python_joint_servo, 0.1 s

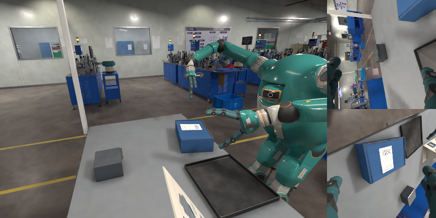R joints 129 78 -124 94 -22 51 105, 517 -198 1042, 9 64 -76, 11 76 65, 126, tips 0 -75 146, 12 74 147, -12 74 146. L joints 49 94 -49 125 15 -21 78, 549 272 1006, 84 -39 -38, -34 16 -93, 126, tips 0 75 146, 12 -74 146, -12 -74 147. Torso joints 460. Base. Camera 806 844 1304, -9 -94 -33, -99 11 -3
right.servo_j([2.243, 1.357, -2.160, 1.645, -0.378, 0.891, 1.832])
right.gripper.move(0.126)
right.move_thumb(0.000, -0.075, 0.146)
right.move_index(0.012, 0.074, 0.147)
right.move_middle(-0.012, 0.074, 0.146)
left.servo_j([0.862, 1.640, -0.862, 2.180, 0.256, -0.370, 1.363])
left.gripper.move(0.126)
left.move_thumb(0.000, 0.075, 0.146)
left.move_index(0.012, -0.074, 0.146)
left.move_middle(-0.012, -0.074, 0.147)
torso.move(0.460)
base.move(0.000, 0.000, 0.000)

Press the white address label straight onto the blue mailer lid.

finish()
